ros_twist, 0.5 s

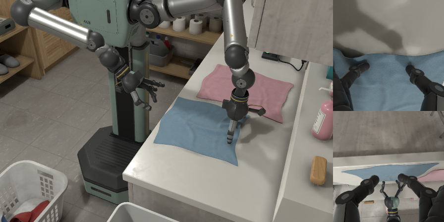R 353 365 953, -3 72 -69, -100 -4 0, 35, tips 0 -27 144, 23 102 129, 0 26 147, -23 101 131. L 343 695 918, 3 0 -100, 100 5 3, 69, tips 0 43 144, 23 -103 129, 0 -44 145, -23 -100 131. Camera 1321 825 1759, -73 -30 -62, -40 92 3

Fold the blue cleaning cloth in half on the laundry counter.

right_twist: {linear: {x: 0.000, y: 0.000, z: 0.000}, angular: {x: 0.00, y: 0.00, z: 0.00}}
right_gripper: {position: 0.036}
right_thumb: {thumb_x: 0.000, thumb_y: 0.000, thumb_z: 0.000}
right_index: {index_x: 0.000, index_y: 0.000, index_z: 0.000}
right_middle: {middle_x: 0.000, middle_y: 0.000, middle_z: 0.000}
right_ring: {ring_x: 0.000, ring_y: 0.000, ring_z: 0.000}
left_twist: {linear: {x: 0.000, y: 0.000, z: 0.000}, angular: {x: 0.00, y: 0.00, z: 0.00}}
left_gripper: {position: 0.051}
left_thumb: {thumb_x: 0.000, thumb_y: -0.002, thumb_z: 0.000}
left_index: {index_x: 0.000, index_y: 0.000, index_z: 0.000}
left_middle: {middle_x: 0.000, middle_y: 0.022, middle_z: 0.004}
left_ring: {ring_x: 0.000, ring_y: -0.001, ring_z: -0.001}
